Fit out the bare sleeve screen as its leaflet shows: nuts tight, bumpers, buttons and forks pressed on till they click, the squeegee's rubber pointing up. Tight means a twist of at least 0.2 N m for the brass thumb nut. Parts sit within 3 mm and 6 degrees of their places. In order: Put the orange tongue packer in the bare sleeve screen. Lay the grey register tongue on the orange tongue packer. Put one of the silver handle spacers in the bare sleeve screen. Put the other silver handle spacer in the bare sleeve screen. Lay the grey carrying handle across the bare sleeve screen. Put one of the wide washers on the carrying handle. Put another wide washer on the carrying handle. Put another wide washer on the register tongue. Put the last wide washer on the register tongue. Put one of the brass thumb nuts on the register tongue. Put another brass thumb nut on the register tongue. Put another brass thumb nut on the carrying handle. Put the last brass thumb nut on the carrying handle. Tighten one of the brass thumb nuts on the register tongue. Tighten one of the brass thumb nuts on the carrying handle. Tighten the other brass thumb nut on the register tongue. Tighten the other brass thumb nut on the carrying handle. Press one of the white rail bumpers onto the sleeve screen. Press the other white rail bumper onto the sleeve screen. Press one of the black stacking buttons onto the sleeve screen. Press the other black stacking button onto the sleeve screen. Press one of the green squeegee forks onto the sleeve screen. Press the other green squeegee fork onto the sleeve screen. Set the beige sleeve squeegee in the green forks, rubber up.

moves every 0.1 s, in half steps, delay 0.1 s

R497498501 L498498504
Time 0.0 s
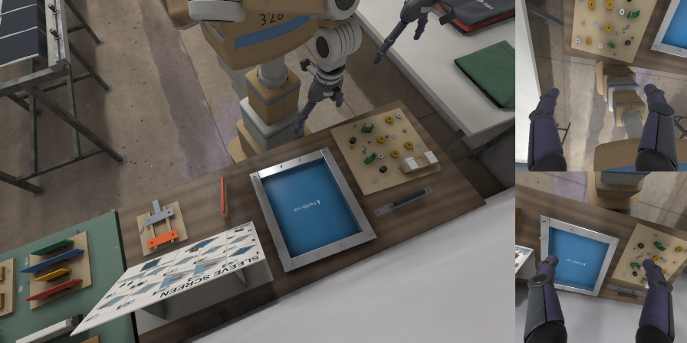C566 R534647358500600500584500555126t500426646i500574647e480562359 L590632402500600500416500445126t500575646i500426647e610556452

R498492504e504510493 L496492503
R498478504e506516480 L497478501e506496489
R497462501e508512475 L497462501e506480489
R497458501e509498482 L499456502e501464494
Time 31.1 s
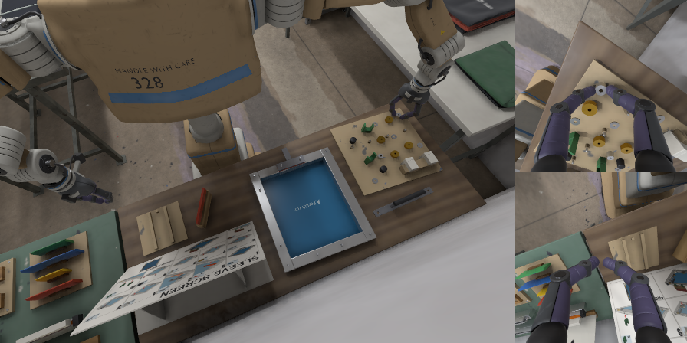C566 R377670308500600500600500500004t500489646i500510646e327588311 L621704397500600500582500443014t500515647i500485648e581595410

L500494500t500490495i500517492
L499474502
L492456498t500489495i500517493
L475446492500498500500
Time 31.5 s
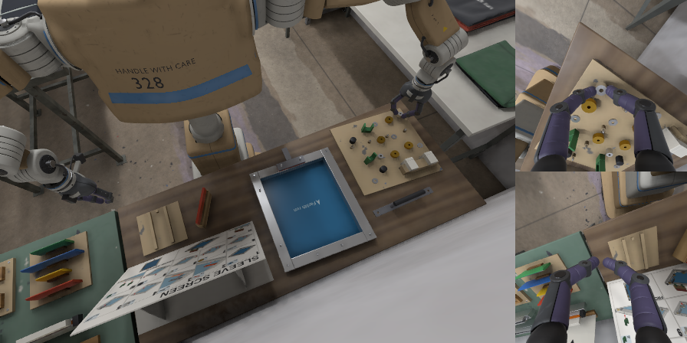C566 R377670308500600500600500500004t500489646i500510646e327589311 L621701397500600500582500443012t500515646i500486646e581594412

L456446480
L434458466502496501500
L415472456502494501500
L409484450500494500500
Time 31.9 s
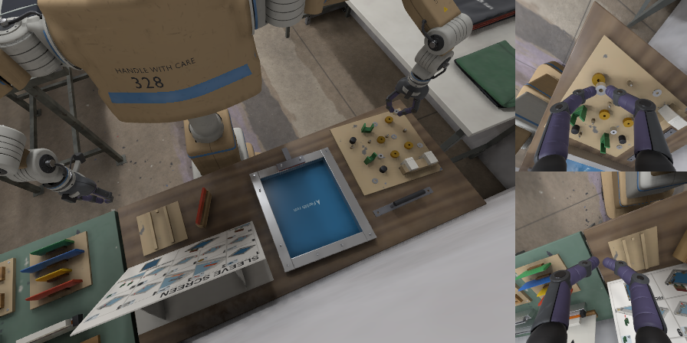C566 R377670308500600500600500500004t500489646i500510646e327589311 L607692390501600500584500445012t500514646i500486646e577591424

L407490449499494502500
L404494450499494502500
L404494450499492502500
L404494450499492502500t500490496i500516494
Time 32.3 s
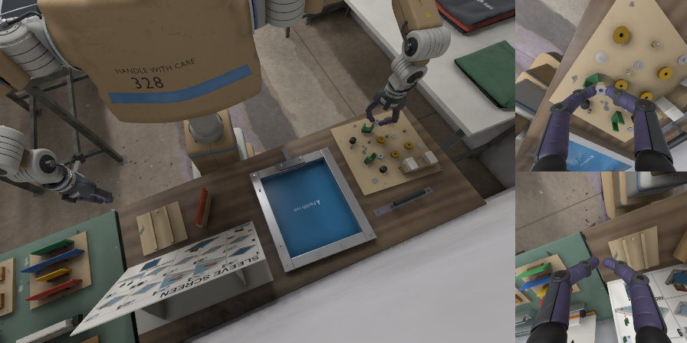C566 R377670308500600500600500500004t500489646i500510646e327588311 L588690379501600500586499450012t500514646i500486646e578591423

L407496449499492502500
L405496448501492503500t500489496i500517493
L405494448501490503500
L405494448499490502500
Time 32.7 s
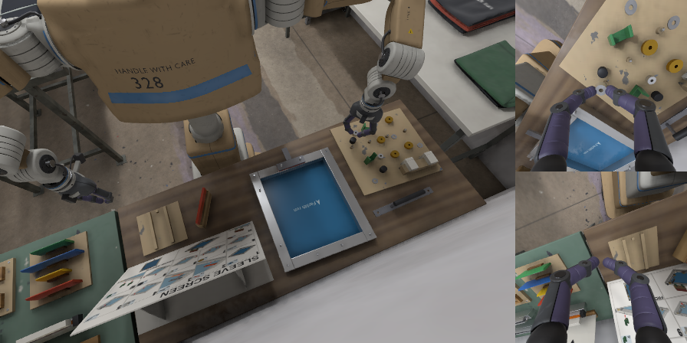C566 R377670308500600500600500500004t500489646i500510646e327588311 L568690367501600501589499455012t500514646i500486646e581592410

L404494450499490502500
L406496451499490502500
L406496451499490502500
L405494448499490502500
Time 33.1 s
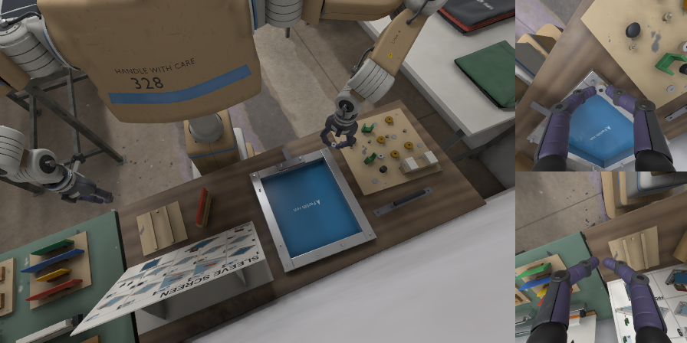C566 R377670308500600500600500500004t500489646i500510646e327588311 L547689356500600500592499462012t500514646i500486646e582595388

L407494449500490500500
L404494450502490501500
L406494451502492501500
L408496452500492500500
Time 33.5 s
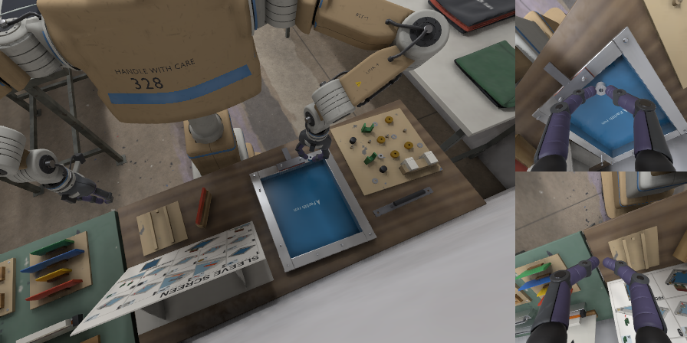C566 R377670308500600500600500500004t500489646i500510646e327588311 L527689345501600501595500468012t500514646i500486646e572599360

L407496449497492501500t500492497i500513495
L407496449499492502500t500495498i500508497
L408496452500492500500
L408496452500494500500
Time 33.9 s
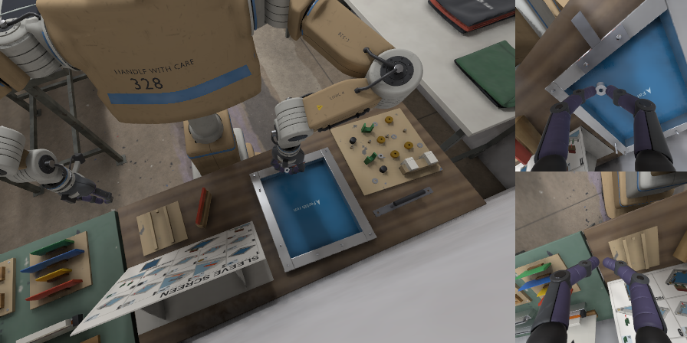C566 R377670308500600500600500500004t500489646i500510646e327588311 L510689335501600500596500473013t500515646i500486647e560601344

L414498453499496502500
L429500463499496502500
L447504472
L470508484497498501500
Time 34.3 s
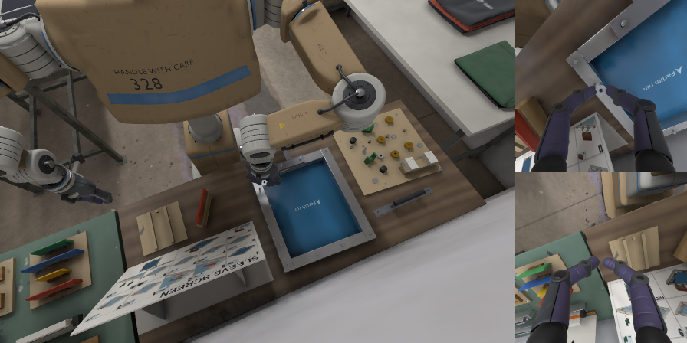C566 R376670308500600500600500500004t500489646i500510646e327588311 L491689325501600501597500476013t500515646i500486647e539603331

L489510494
L499506502
hold
hold
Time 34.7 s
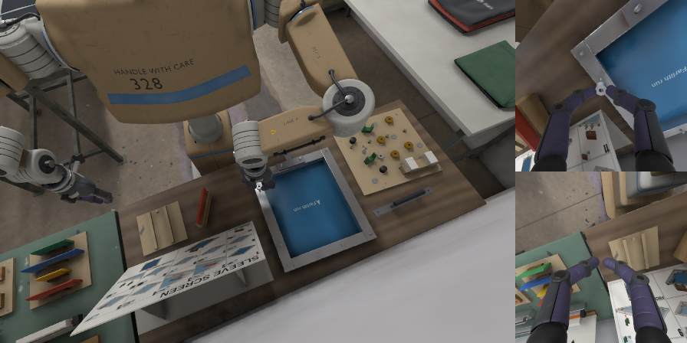C566 R377670308500600500600500500004t500489646i500510646e327588311 L489691324500600500597500477013t500515646i500486647e538604330

hold
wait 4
L504504502
L504508500
L502510501
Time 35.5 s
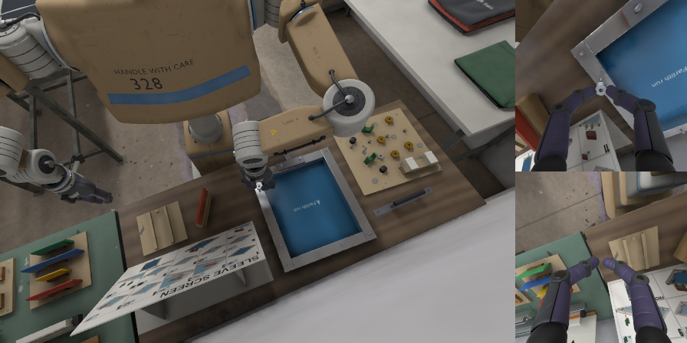C566 R377670308500600500600500500004t500489646i500510646e327588311 L490692324500600500597500477013t500515646i500486647e538605331

L501508503
L501508503
L501510503
L501510503
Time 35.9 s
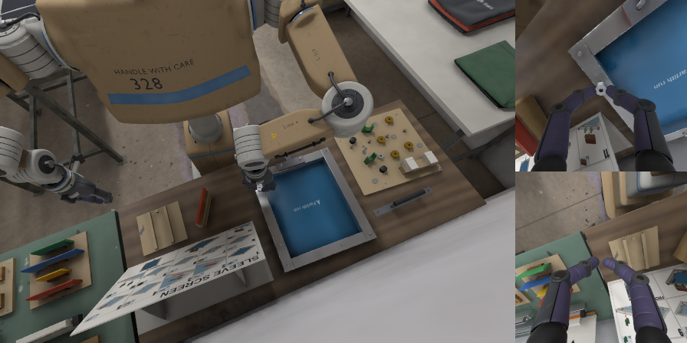C566 R377670308500600500600500500004t500489646i500510646e327588311 L490694323500600500597500477013t500515646i500486647e538606331

L503508504
L503508504
L501508503
L501508503
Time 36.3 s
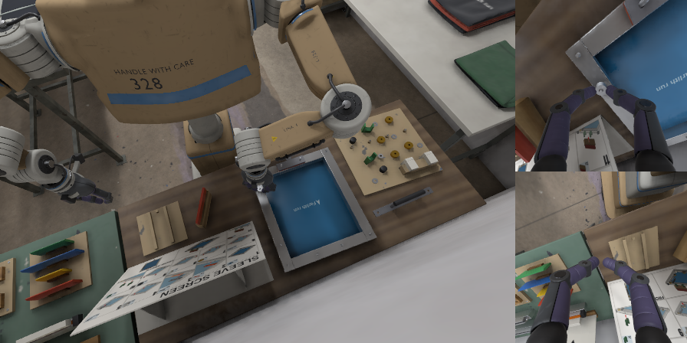C566 R377670308500600500600500500004t500489646i500510646e327588311 L490697323500600500597500477013t500515646i500485647e537608331

L501510503
L502510501
L501508503
L501508503
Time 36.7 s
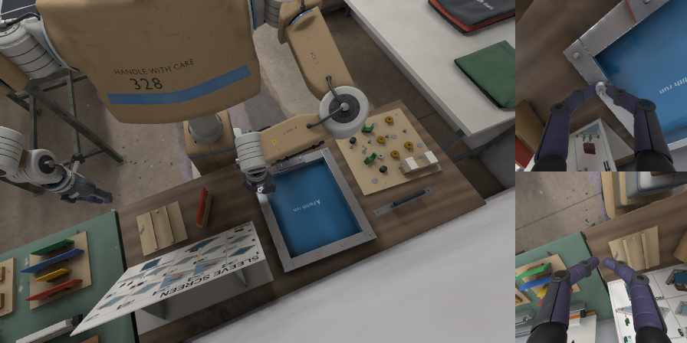C566 R377670308500600500600500500004t500489646i500510646e327588311 L490699323500600500597500477013t500515646i500485647e537610332

hold
Li500509497
L501498503t500494498i500510497
hold
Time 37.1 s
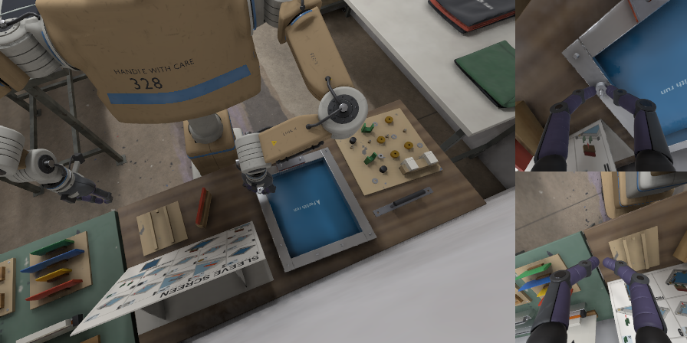C566 R377670308500600500600500500004t500489646i500510646e327588311 L490700323500600500597500477013t500515646i500486646e537610332

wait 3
Lt500496499i500505498
Lt500499500i500501500
L502496501t500502500i500498500
Lt500504500i500496500
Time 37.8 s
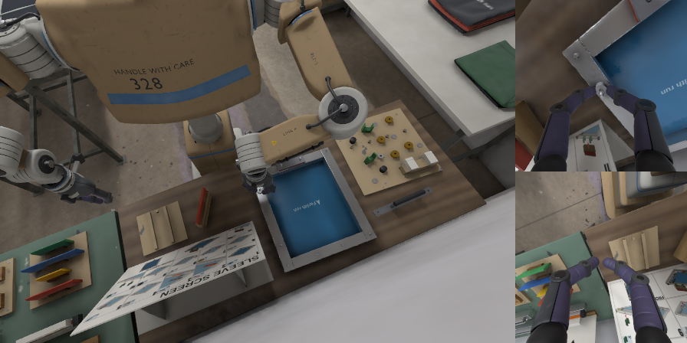C566 R377670308500600500600500500004t500489646i500510646e327588311 L490699323500600500597500477015t500516646i500485647e537610332

Lt500509500i500491500
L503498504t500510500i500490500
Lt500506500i500493500
hold
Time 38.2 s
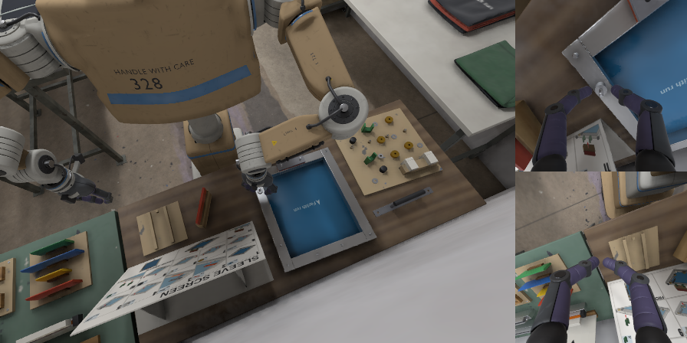C566 R377670308500600500600500500004t500489646i500510646e327588311 L490699323500600500597500477034t500526646i500476647e537610332

L501498503
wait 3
L501488503
L501472503
L511460506
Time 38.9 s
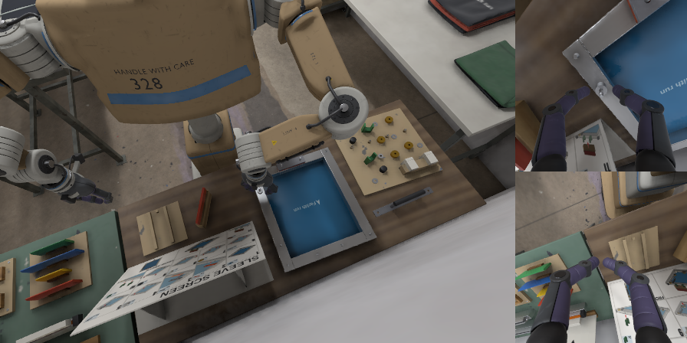C566 R377670308500600500600500500004t500489646i500510646e327588311 L490698323500600500597500477034t500526646i500475647e537608331

L532456512500502500500
L558460519500506500500
L581472526502510501500
L599484531502512501500
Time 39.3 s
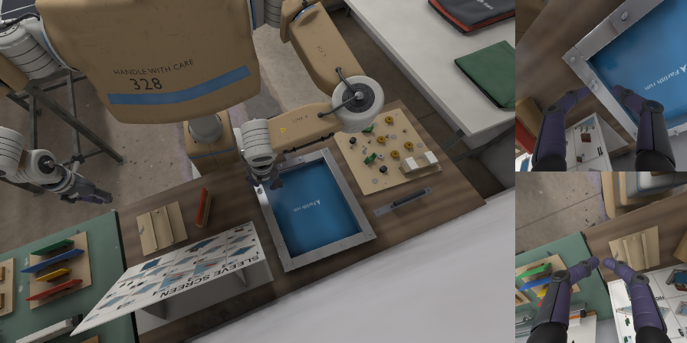C566 R376670308500600500600500500004t500489646i500510646e327588311 L496690325500600499597500475034t500525646i500475647e544604334

L604492534500514500500
L602496533501516498500
L599498531501516498500
L601498532500518500500
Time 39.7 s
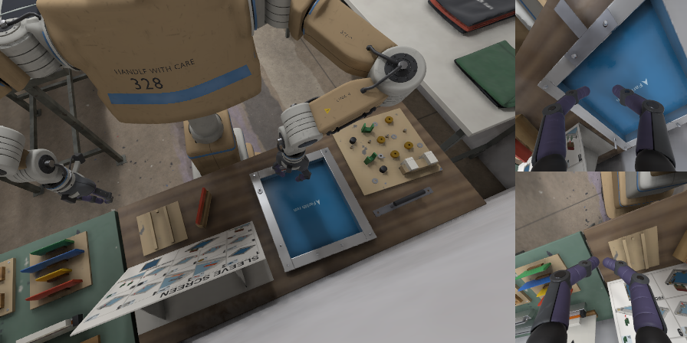C566 R377670308500600500600500500004t500489646i500510646e327588311 L518688332500600500594500465034t500525646i500475647e563601348

L598498533500518500500
L602498533501518498500
L601498532501518498500
L599498531500520500500
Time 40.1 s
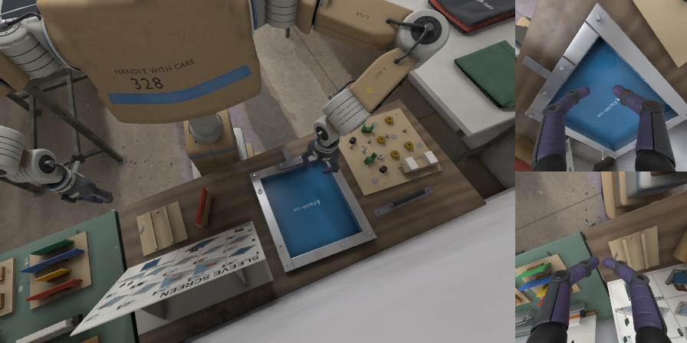C566 R377670308500600500600500500004t500489646i500510646e327588311 L542688339500600500587500451034t500525646i500475647e579597374

L601498532500520500500
L601498532498518499500
L597498530498518499500
L598498533501518498500
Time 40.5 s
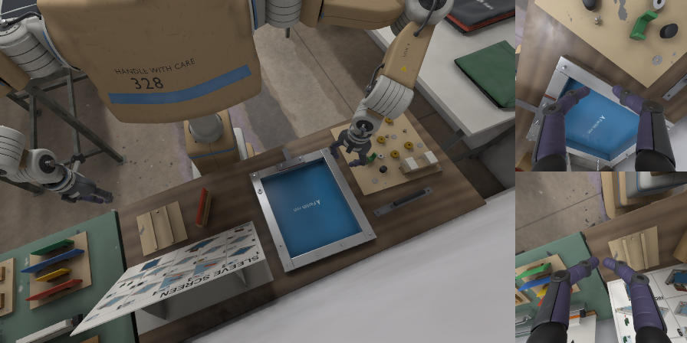C566 R377670308500600500600500500004t500489646i500510646e327588311 L565689346499600500580501440034t500525646i500475647e582594392

L598500533501516498500
L595504529499514497500
L593510528499512497500
L577520525498510499500
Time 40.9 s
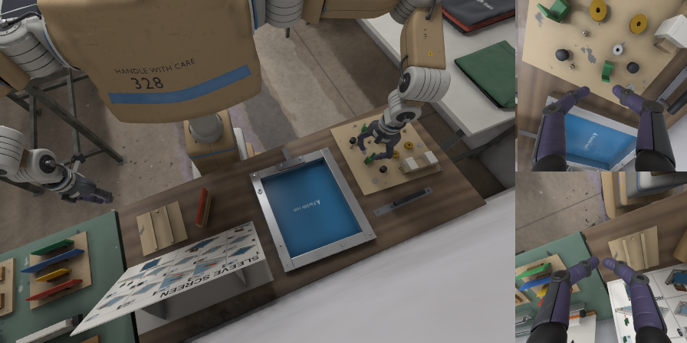C566 R377670308500600500600500500004t500489646i500510646e327588311 L583689351499600500573501432034t500525646i500475647e583594398

L549534519
L524538510501504498500
L507530504
L499518502499500497500
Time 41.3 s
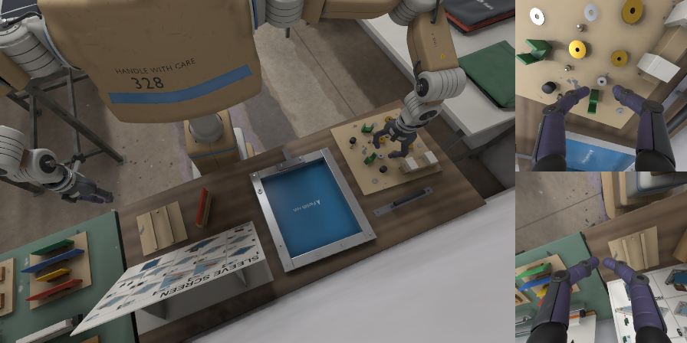C566 R377670308500600500600500500004t500489646i500510646e327588311 L596697355499600501569501428034t500525646i500475647e582596396

hold
hold
hold
L497498501
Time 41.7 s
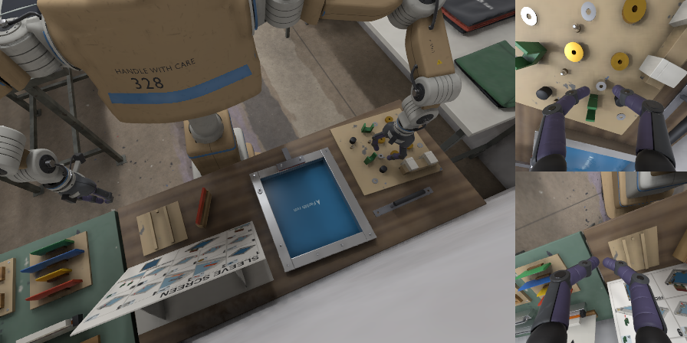C566 R377670308500600500600500500004t500489646i500510646e327588311 L596699355500600500569500428034t500525646i500475647e582596396

hold
hold
L496502500t500494500i500505500
L494514499
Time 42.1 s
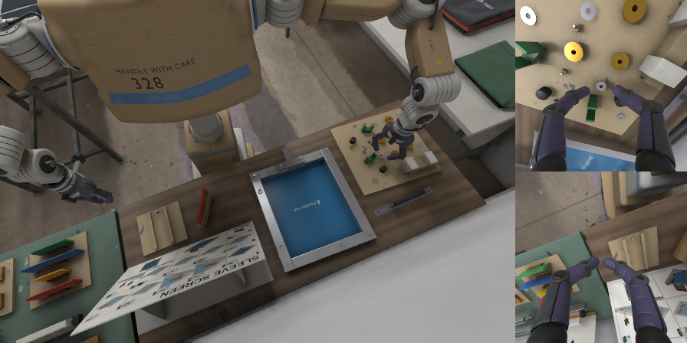C566 R377670308500600500600500500004t500489646i500510646e327588311 L596700355500600500569500428034t500525646i500475647e582596396

L496522500i500505500
L496520503t500494500i500505500
L496512503t500495500i500505500
Lt500494500i500505500
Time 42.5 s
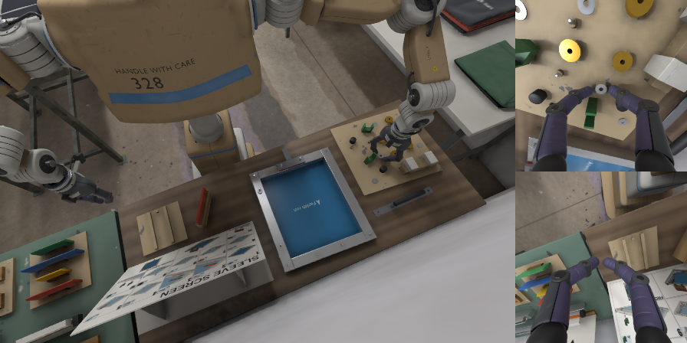C566 R377670308500600500600500500004t500489646i500510646e327588311 L595704355499600500569501428021t500518646i500481647e582598394

Lt500495500i500505500
Lt500494500i500505500
Lt500497498i500504498
L497500501t500493497i500510496
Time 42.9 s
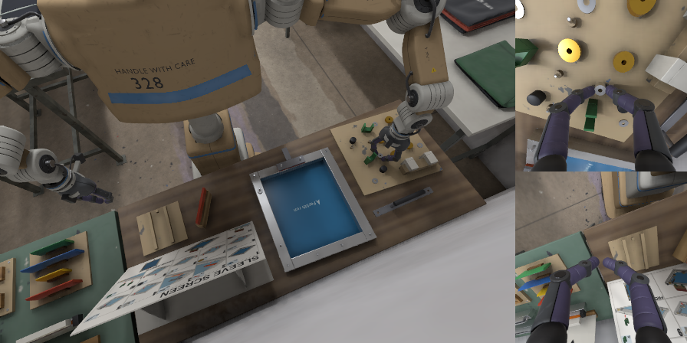C566 R377670308500600500600500500004t500489646i500510646e327588311 L595704355500600500569500428014t500514647i500484648e582598394

L497490501t500490495i500516493
L499466502t500489495i500517493
L494444499
L483426489
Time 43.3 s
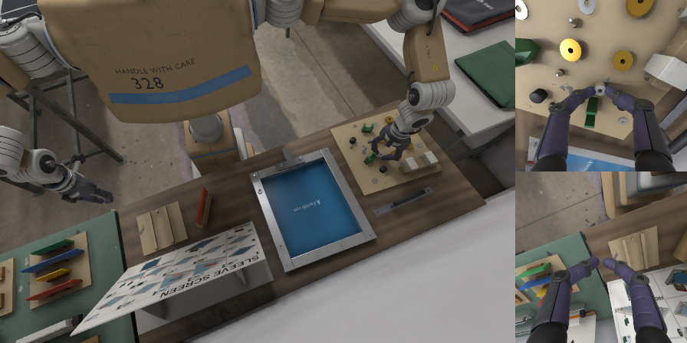C566 R377670308500600500600500500004t500489646i500510646e327588311 L595700355500600500569500428012t500513646i500485646e582596397

L467426476
L446444456
L428464440
L419480431
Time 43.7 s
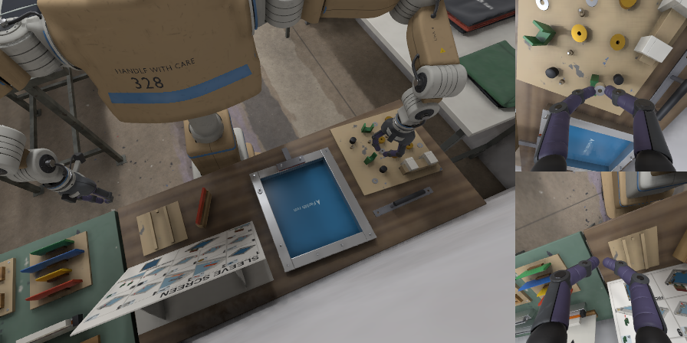C566 R377670308500600500600500500004t500489646i500510646e327588311 L587687348500600500569500428012t500513646i500485646e583594394

L417492430
L414496431
L413496432
L413496432
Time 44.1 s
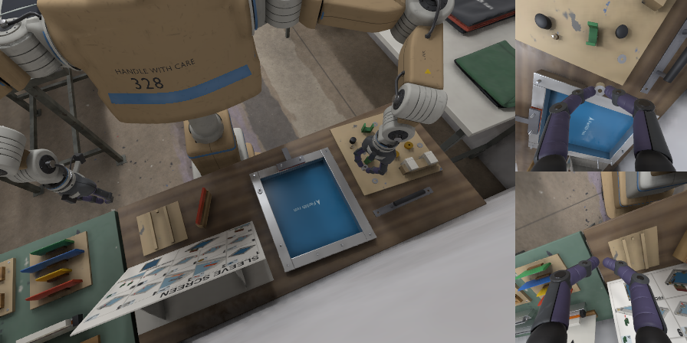C566 R377670308500600500600500500004t500489646i500510646e327588311 L569686332500600500569500428012t500513645i500485646e580597377

L411496429
L413498430
L414498431500498500500
L413496430
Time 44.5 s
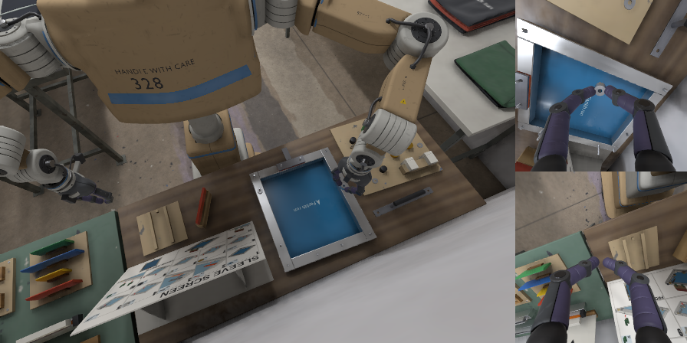C566 R377670308500600500600500500004t500489646i500510646e327588311 L553686318500600500569500428012t500513645i500485646e574599363

L414496431
L413496430
L415496433
L412498431
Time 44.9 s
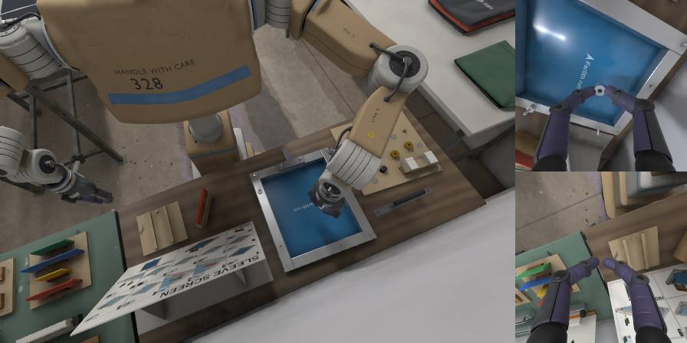C566 R377670308500600500600500500004t500489646i500510646e327588311 L531686300500600501570501429012t500513645i500485646e555601340

L416498432
L416500432
L423504440
L441510453
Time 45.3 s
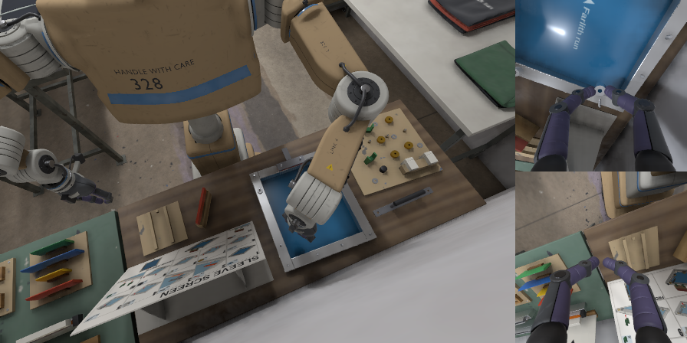C566 R377670308500600500600500500004t500489646i500510646e327588311 L512686285500600501570501429012t500513645i500485646e532601328

L462516469
L482520486
L496518498
hold
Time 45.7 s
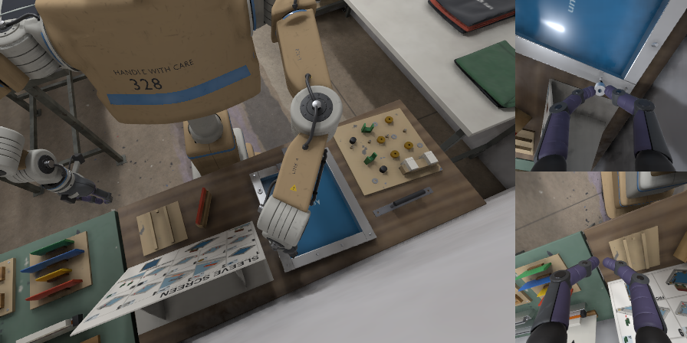C566 R376670308500600500600500500004t500489646i500510646e327588311 L505690279500600501570501429012t500513645i500485646e521603325

hold
hold
L502498505
hold
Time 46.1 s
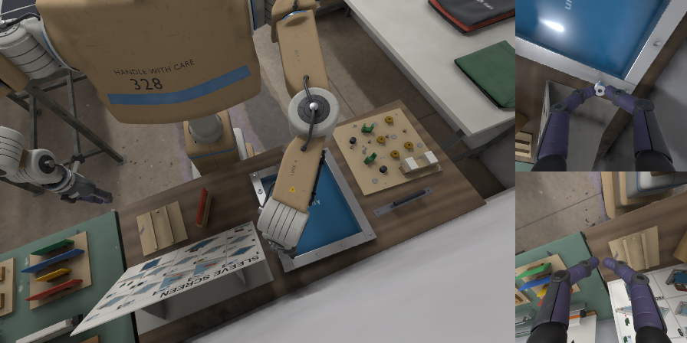C566 R377670308500600500600500500004t500489646i500510646e327588311 L505691278500600500570500429012t500513645i500485646e521603325

hold
hold
L502498505
L503502506
L503504506
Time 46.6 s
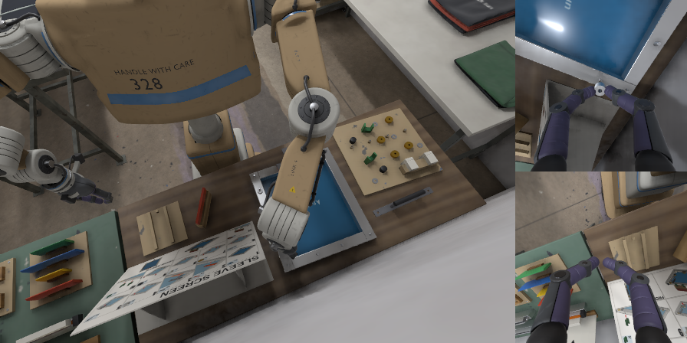C566 R377670308500600500600500500004t500489646i500510646e327588311 L505692278500600500570500429012t500513645i500485646e521603325

L503506506
L501508507
L501510507
L502510505
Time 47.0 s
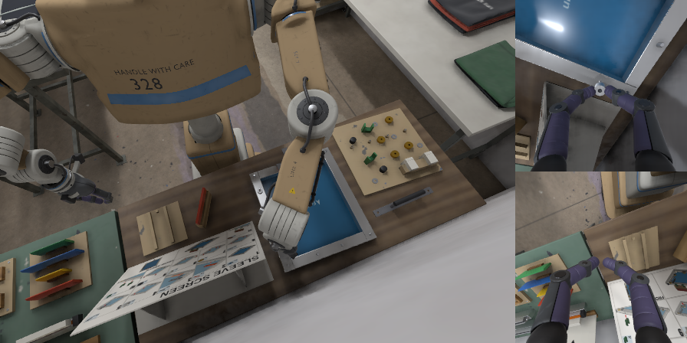C566 R377670308500600500600500500004t500489646i500510646e327588311 L505694279500600500570500429012t500513645i500485646e521604326

L502508505
L502508505
L502508505
L502508505
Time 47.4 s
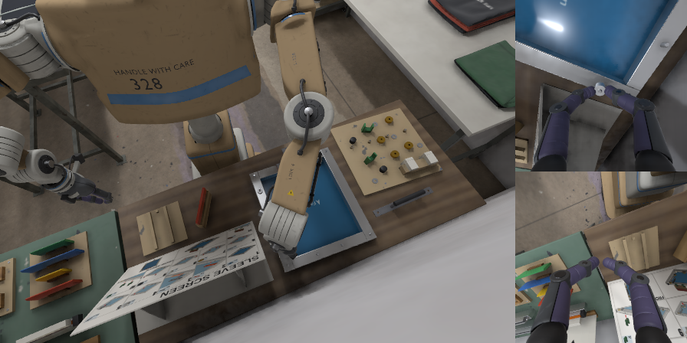C566 R377670308500600500600500500004t500489646i500510646e327588311 L505697279500600500570500429012t500513645i500485646e519606326

L502508505
L502508505
L502508505
L501508507
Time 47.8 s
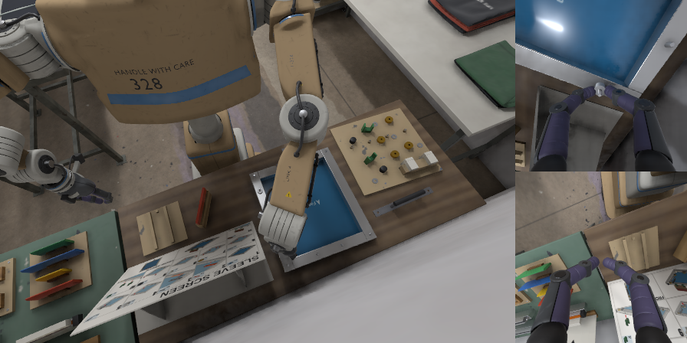C566 R377670308500600500600500500004t500489646i500510646e327588311 L505699278500600500570500429012t500513645i500485646e517608326

L501506507
hold
hold
hold
